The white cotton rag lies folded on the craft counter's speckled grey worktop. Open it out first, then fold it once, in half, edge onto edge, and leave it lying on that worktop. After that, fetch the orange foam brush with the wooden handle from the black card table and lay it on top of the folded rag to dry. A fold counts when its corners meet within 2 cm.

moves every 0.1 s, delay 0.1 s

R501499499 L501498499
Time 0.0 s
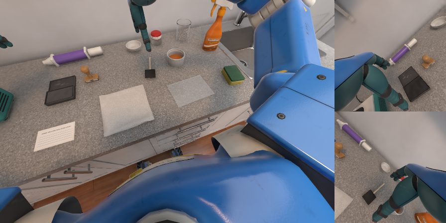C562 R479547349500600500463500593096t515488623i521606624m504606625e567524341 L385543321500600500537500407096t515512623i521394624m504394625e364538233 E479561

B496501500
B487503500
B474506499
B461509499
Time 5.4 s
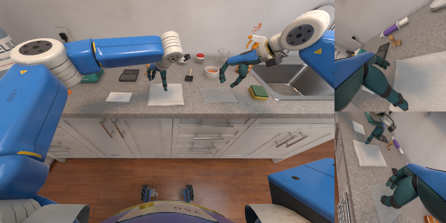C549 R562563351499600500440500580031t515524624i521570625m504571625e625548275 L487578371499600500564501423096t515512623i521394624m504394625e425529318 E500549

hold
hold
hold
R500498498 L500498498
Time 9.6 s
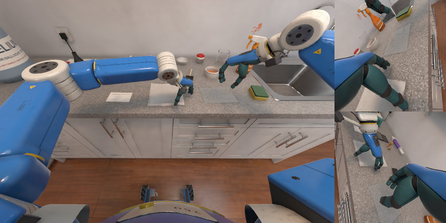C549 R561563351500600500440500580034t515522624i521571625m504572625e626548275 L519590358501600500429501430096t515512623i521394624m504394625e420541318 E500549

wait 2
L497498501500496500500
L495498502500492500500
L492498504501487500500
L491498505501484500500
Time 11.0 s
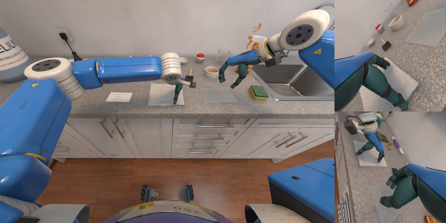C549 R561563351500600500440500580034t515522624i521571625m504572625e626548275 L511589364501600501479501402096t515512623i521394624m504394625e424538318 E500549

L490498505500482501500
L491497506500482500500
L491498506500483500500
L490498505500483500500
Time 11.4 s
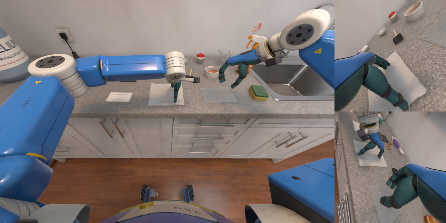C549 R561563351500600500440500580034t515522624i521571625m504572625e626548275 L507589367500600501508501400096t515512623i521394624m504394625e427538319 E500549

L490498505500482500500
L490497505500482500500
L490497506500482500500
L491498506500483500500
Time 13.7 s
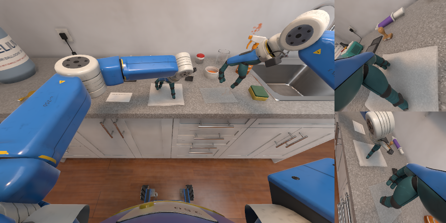C549 R561563351500600500440500580034t515522624i521571625m504572625e626548275 L497595375499600501571501430096t515512623i521394624m504394625e439539321 E500549

L499503499
L500503498500501500500
L502504497500505500500
L504504495500510500500
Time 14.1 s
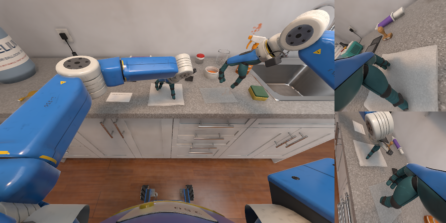C549 R561563351500600500440500580034t515522624i521571625m504572625e626548275 L497596375499600501569502428096t515512623i521394624m504393625e439539321 E500549

L506503493499515500500
L507503492499517500500
L509503492500518499500
L509503492500518499500m501502501
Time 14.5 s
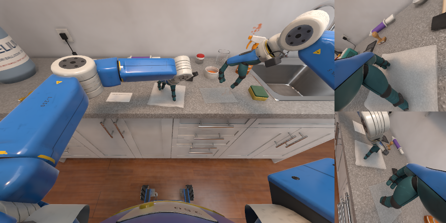C549 R561563351500600500440500580034t515522624i521571625m504572625e626548275 L500596372499600501552502415096t516512623i521394624m504392625e435539321 E500549

L508503492500518500500
L508503492499519500500
L508504492499518500500m501502501
L509503492499518500500
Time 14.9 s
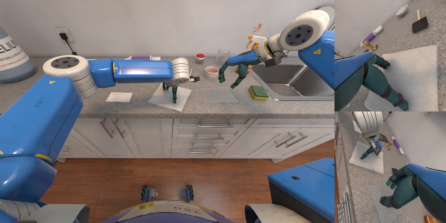C549 R561563351500600500440500580034t515522624i521571625m504572625e626548276 L503596370499600501532502405096t516512623i521394624m504393625e431539320 E500549

L509503492499518500500m501503501
L508504492500518499500t499501500
L508503491499518499500
L508503491499519500500m500503500
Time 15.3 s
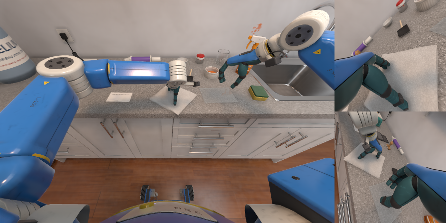C549 R561563351500600500440500580034t515522624i521571625m504572625e626548276 L507596367500600502505502400096t515513623i521394624m504393625e427539320 E500549

L508504492499518500500
L509503492499518500500
L509503491499518499500t501499500
L508503491499519499500m501502501
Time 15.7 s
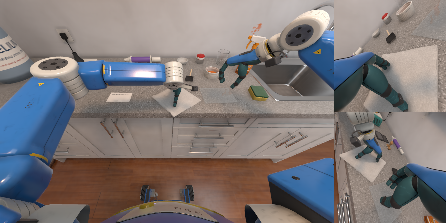C549 R561563351500600500440500580034t515522624i521571625m504572625e626548275 L511596365499600502483502401096t514513623i521394624m504394625e425539319 E500549

L508503492499519500500
L508503491499518500500t501499501
L508503491499518500500m501502501
L508503492499518500500
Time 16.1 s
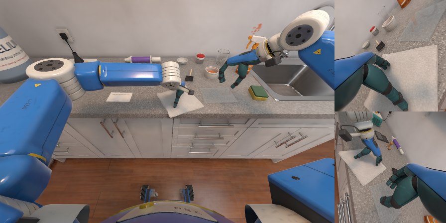C549 R562563351500600500440500580034t515522624i521571625m504572625e626548275 L514596362500600502459502409096t514512623i521394624m504394625e422540318 E500549

L508504492499518500500t502499500
L508503492499517500500t502499500
L507503492499515500500
L506503494499513500500m501501501
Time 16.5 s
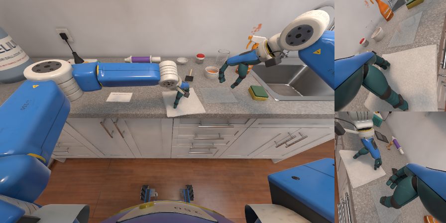C549 R562563351500600500440500580034t515522624i521571625m504572625e626548275 L518596359500600502437502423096t515512623i521394624m504394625e421541318 E500549

L504503495498510500500
L502503496498506500500
L501504497
hold
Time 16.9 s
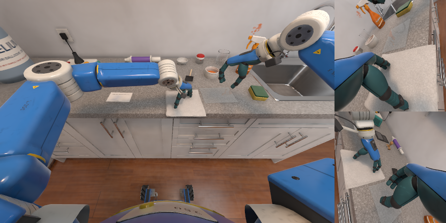C549 R562563351500600500440500580034t515522624i521571625m504572625e626548276 L519596358501600502430502429096t516512623i521394624m504393625e421541318 E500549

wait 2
Lm502503501
Lt500499500
hold
Lt500498500m501503500
Lt500497501
Lt500497501
Lt500495501
hold
Lt501495501m500503501
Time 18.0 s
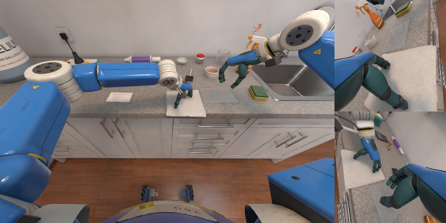C549 R562563351500600500440500580034t515522624i521571625m504572625e626548276 L520596358501600502430502429096t515509623i521394624m505393625e421541318 E500549

hold
R498499499500500501500 Lt501498500
R495498499500500502500
R492498499500500504500
R488497499500500506500e500497500 Lt500499500m500503502
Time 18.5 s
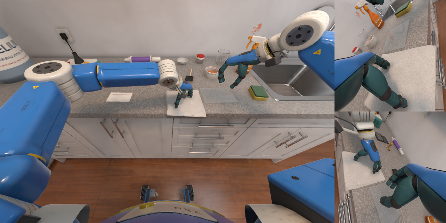C549 R560562351497600500440498580034t515522624i521571625m504572625e626549276 L520596358501600502430502429096t516508623i521394624m504393625e421541318 E500549

R485497498500500508500e501495498
R482495497501500509500e503495495
R479495496500500512500e502496496 Lm500503501
R476493496499501514500e503495495
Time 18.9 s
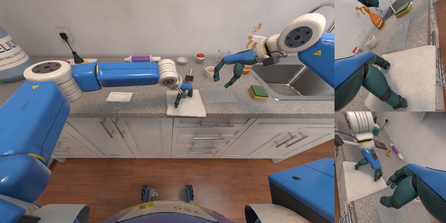C549 R552561350484599500441490580034t515522624i521571625m504572625e627546274 L520595358501600502430502429096t515508623i521394624m504393626e421541318 E500549

R474492495498501517500e503495495
R472490493498502519500e503493493 Le502501500
R472488493497503521500e503493492 Lt501499501
R472485492496504523500e503491491
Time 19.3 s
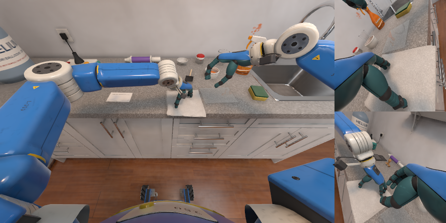C549 R540557347459591498448478582034t515522624i521571625m504572625e628543271 L520596358501600502430502429096t515509623i521394624m504394626e421541318 E500549

R473483493494505524500e503492492 Lm500503500
R475480494492506526500e503492492 Lt501499500
R476476495489508531500e503491491
R480475496480510536500e502492492
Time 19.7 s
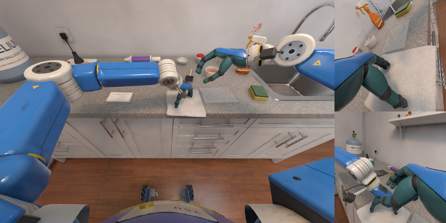C549 R529548344428569494465471589034t515522624i521571625m504572625e629539267 L520596358501600502430502429096t516509623i521394624m504394625e421541318 E500549

R484474499469511539500e500497498
R488475505460510540500e499503504
R493478511455509540500e498504507
R498481516453509540500e497503508
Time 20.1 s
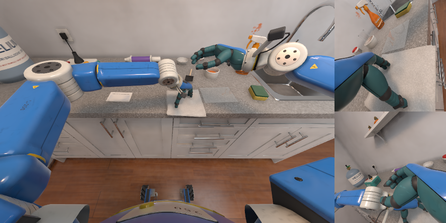C549 R523536346402513485486510599034t515522624i521571625m504572625e629538268 L520596358501600502430502429096t516509623i521394624m504394625e421541318 E500549

R503484522453510540500e497504508
R508488529453512540500 Lm500502501
R513494535452513541500
R517502538453514541500
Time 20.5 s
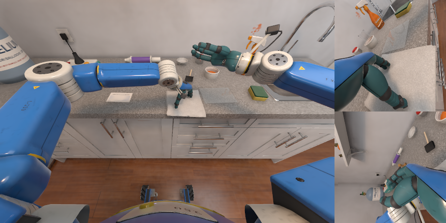C549 R528530361416449519476567570034t515522624i521571625m504572625e628541271 L520596358501600502430502429096t516509623i521394624m504393625e421541318 E500549

R521512541453517540500
R524522541455519538500e495508511
R525533538455521535500e495511512
R523545531455521532500e495514511 Lm501503502
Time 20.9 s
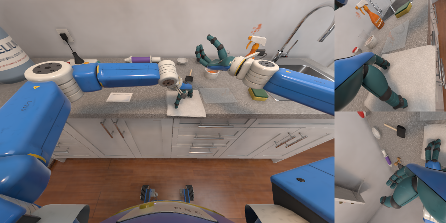C549 R540540379459446573449580531034t515522624i521571625m504572625e626545275 L520596358501600502430502429096t516509623i521394624m504394625e421541318 E500549

R521554522453521530500e494514511
R522556513453523529500e495514509
R529548503455525527500e497511504
R537537493456527526500e499507500
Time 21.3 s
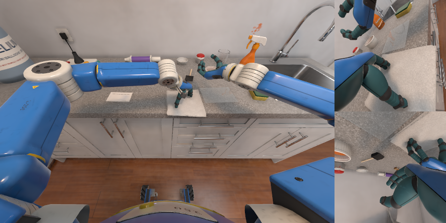C549 R553563384503497600424564504035t515522624i521571625m504572625e625550277 L520596358501600502430502429096t516508623i521394624m505394626e421541318 E500549

R538529483457528525500e501505497 Lm500502500
R533524472458527524500e502504495
R524520463459524522500e501504496
R517515455460521519500e502504495
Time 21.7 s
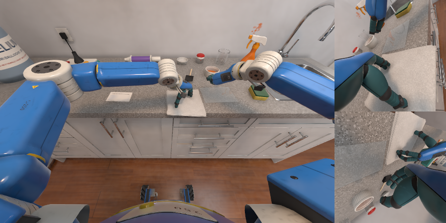C549 R566576371527557577408538504035t515522624i521571625m504572625e626552275 L520596358501600502430502429096t516509623i521394624m504394625e421541318 E500549

R511509450462517516500e502504495
R507502448463514514500e501503497 Lm500502501
R505497448466512512500e500503498
R504491449468510510500e501503497
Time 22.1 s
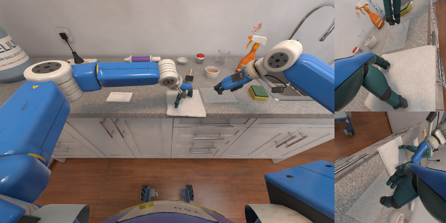C549 R569578351525589539403524507035t515522624i521571625m504572625e627553272 L520596358501600502430502429096t516509623i521394624m504394625e421541318 E500549

R504487454471509509500e501503497
R504483470476513510500e499504501 Lt500499500
R504483497484519510500e497504506
R504486521493523509500 Lm500503500
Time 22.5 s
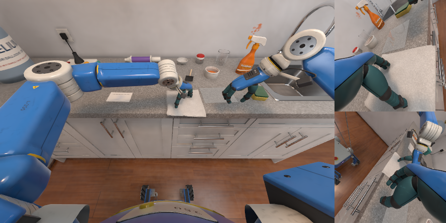C549 R571573337515599503403514519035t515522624i521571625m504572625e627555272 L520596358501600502430502429096t516508623i521394624m504393625e421541318 E500549

R503489534499524508500
R503491534501522507500
R503492529502518506500
R503493523502515505500
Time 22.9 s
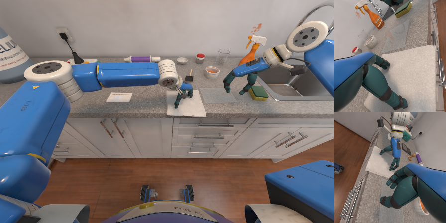C549 R572570350504600499412504548035t515522624i521571625m504572625e625555276 L520596358501600502430502429096t516509623i521394624m504394625e421541318 E500549

R502495517501511504500
R501497511501507503500 Lm500502501
R500498505
hold
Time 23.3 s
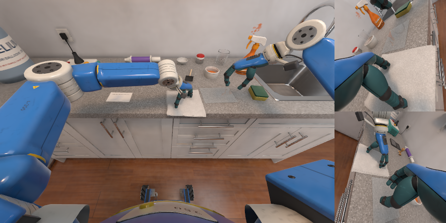C549 R572569355500600500418500557035t515522624i521571625m504572625e625555277 L520596358501600502430502429096t516509623i521394624m504393625e421541318 E500549

Lm500503502
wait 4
R499499501
hold
R499500501 Lm500502500
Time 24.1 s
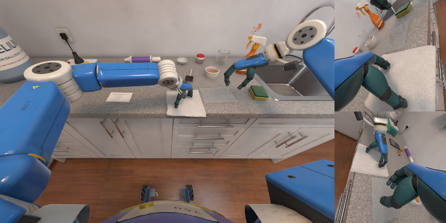C549 R572569355500600500418500557035t515522624i521571625m504572625e625555277 L520596358501600502430502429096t516509623i521394624m504394626e421541318 E500549

hold
hold
hold
hold
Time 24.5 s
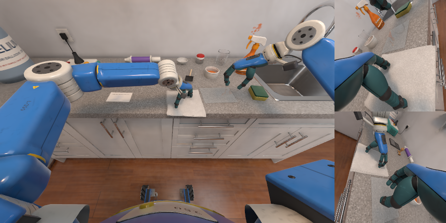C549 R572569355500600500418500557035t515522624i521571625m504572625e625555277 L520596358501600502430502429096t516508623i521394624m504394625e421541318 E500549

hold
hold
hold
Lt501499501
Lm501503501
hold
Lt501499500
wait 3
L499498498t500494503i500503501m500505501
L499493499t499481502i500512501m500513500
L503488503t499485501
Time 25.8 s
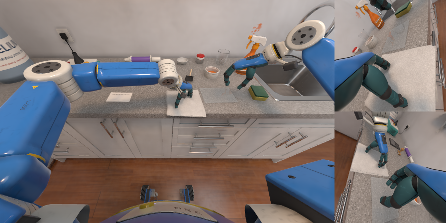C549 R572569355500600500418500557035t515522624i521571625m504572625e624555277 L519595358500600501430501429088t516502625i521400626m504400626e421540318 E500549

L508486507500500499500t499492499i500511500m500511500
L512489511501500499500t500494499i500511500m500512500
L514494514t500491500i500512500m500512500
L515497515501499499500t500490500i500511500m500512500
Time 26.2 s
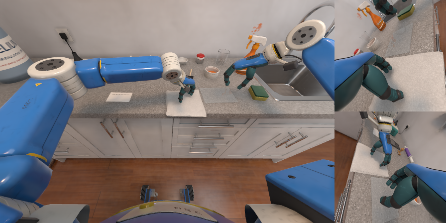C549 R572569355500600500418500557035t515522624i521571625m504572625e625555277 L524591363501600501430502429058t515489625i521416626m505416625e426539319 E500549

L516498516t500490500i500511500m500512500
R499498499 L515498516502499499500t500491500i500512500m500512500
L516497515t500492500i500506500m500505500
L515497515501500498500t500497500i500505500m500505500
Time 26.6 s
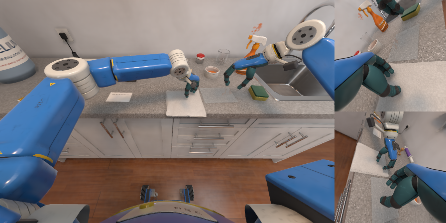C549 R572569355500600500418500557035t515522624i521571625m504572625e624555277 L532591370502600503431503428033t515476625i521429626m505429626e434540321 E500549

L515497515501500498500t500500499m500501500
L515498515t501491498i500509498m500505499
L515498515502499499500t500499500i500502500m500501500
L514500514t500494499i500504499m500503499
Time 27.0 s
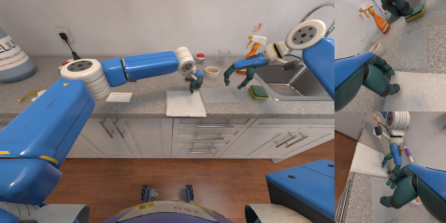C549 R572569355500600500418500557035t515522624i521571625m504572625e624555277 L538591377504600504431505428024t515473624i521434625m505432625e443542321 E500549

L511502512501499499500t500503501i500497501m499499500
L506505506
L502506501
L499505499t500501500
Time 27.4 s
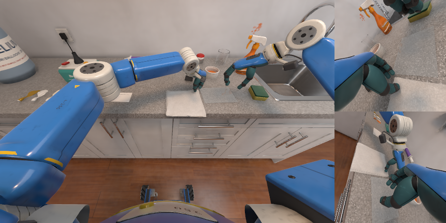C549 R572569355500600500418500557035t515522624i521571625m504572625e624555277 L541593380504600504432506427027t515474624i521432626m504432625e448543321 E500549

L498504499
L498504499
L499505499e503502500
L499505499e503501500
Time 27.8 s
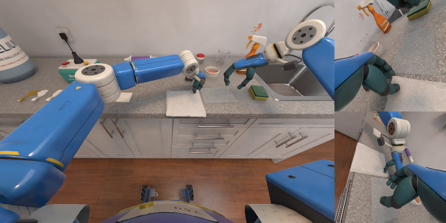C549 R572569355500600500418500557035t515522624i521571625m504572625e624555277 L541595380505600504432506427028t515474624i521432626m504432625e448544321 E500549

L499505498e502501500
L499505499
hold
Lt501502501
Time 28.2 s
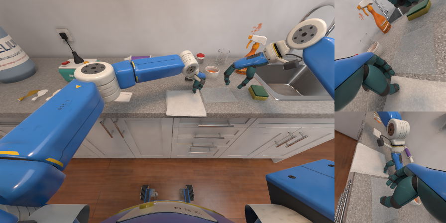C549 R572568355500600500418500557035t515522624i521571625m504572625e624555277 L541595380505600504432506427027t515474624i521432626m504432625e448543321 E500549

hold
Lt500497501i500506500m500505501
L499505499501500499500t500496500m500505500
L498505499502500499500t500495500i500507500m500505500
L497505499t501495500i500507500m500506500
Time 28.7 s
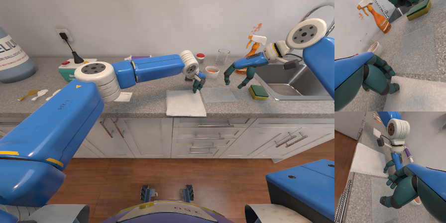C549 R572568356500600500418500557035t515522624i521571625m504572625e624555278 L541594380505600505432507427020t514472624i521437626m504436625e448543322 E500549

L497505499t501496500i500507500
L497505498t500496500i500507499m500506499
Lt500496500i500507499m500506499
L497505498t500496500i500506499m500505500
